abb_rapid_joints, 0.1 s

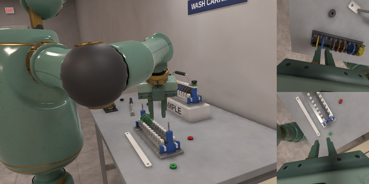R joints 93 92 -83 137 -109 90 136, 329 -317 202, 14 27 -95, 88 -48 0, 26. L joints 53 66 -36 70 111 -119 27, 462 571 121, 0 -1 -100, -16 -99 1, 14. Torso joints 357. Base. Camera -13 -845 434, 46 86 -24, 87 -48 -8
T_ROB_R: MoveAbsJ [92.5,92.4,-83.2,137.1,-108.7,89.6,136.3], vmax, fine, tool0;
T_ROB_R: g_MoveTo 25.7;
T_ROB_L: MoveAbsJ [53.1,66.0,-36.3,70.1,111.0,-119.4,26.8], vmax, fine, tool0;
T_ROB_L: g_MoveTo 13.9;
Set_torso [356.6];
Set_base [0.0,0.0,0.0];

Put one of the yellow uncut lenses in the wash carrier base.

T_ROB_L: MoveAbsJ [54.2,64.9,-35.6,64.7,108.3,-118.7,21.7], vmax, fine, tool0;
Set_base [-0.1,0.0,0.0];
